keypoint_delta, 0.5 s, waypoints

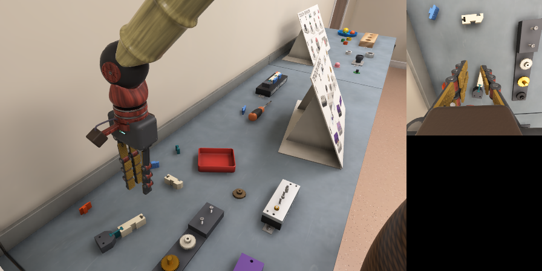R -137 444 465, -1 100 0, 80 1 -60, 29. Camera 537, 1 56 83, 100 -2 0

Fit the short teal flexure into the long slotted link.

R538498641492501475512500527
